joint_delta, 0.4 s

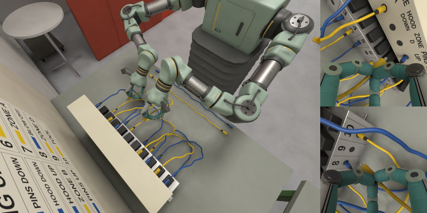R joints 70 45 -91 115 56 -87 -73, 571 -204 112, 64 -1 -77, -77 0 -64, 3, tips 0 -7 129, 10 4 133, -10 4 133. L joints 75 12 -73 97 76 -118 -66, 621 1 231, 64 1 -77, 77 0 64, 2, tips 0 7 129, 10 -3 134, -10 -3 133. Torso joints 464. Base. Camera 761 253 839, -31 -36 -88, -71 70 -3

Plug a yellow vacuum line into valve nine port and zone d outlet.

R479418501297452638392497t500501500i489496492m511496492 L491435511285377684314498t500498500i489504492m511504492 B500500500
